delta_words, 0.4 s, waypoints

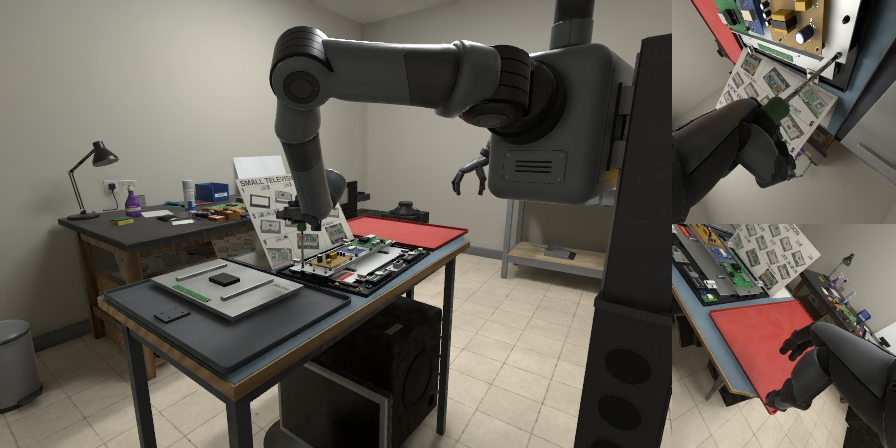R 504 186 1373, 0 100 0, -98 0 22, 63, tips 16 7 123, 27 86 125, 6 86 125, -16 86 121. L -158 199 987, -93 22 30, -37 -37 -85, 0, tips 23 -35 94, 25 -41 67, 6 -40 66, -13 -37 59. Base. Camera 370, 0 22 98, 100 1 0

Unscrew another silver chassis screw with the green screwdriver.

R right 0 close 1t500501500i500499500m500501500r500500500 L left 8 down 1 near 21 ccw 19t500499499i500500499m500499494r500499499 B500500500
